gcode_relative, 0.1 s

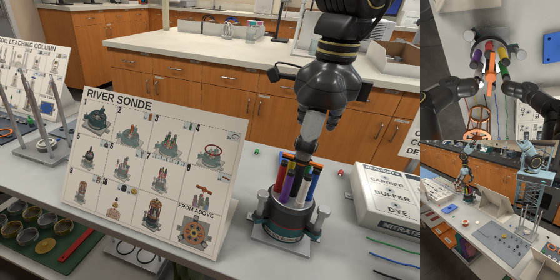R 424 -573 226, 0 0 -100, 92 -39 0, 30, tips 0 -28 157, 30 122 159, 0 26 160, -30 124 157. Base. Camera 3 -413 480, 86 6 -51, 11 -99 6

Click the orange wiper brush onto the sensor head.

G91 G1 X0.0 Y0.0 Z0.0 A0.0 B0.0 C0.0 S41.0
M100 (thumb) 0.0 -7.6 7.0
M100 (middle) 0.0 7.9 6.5
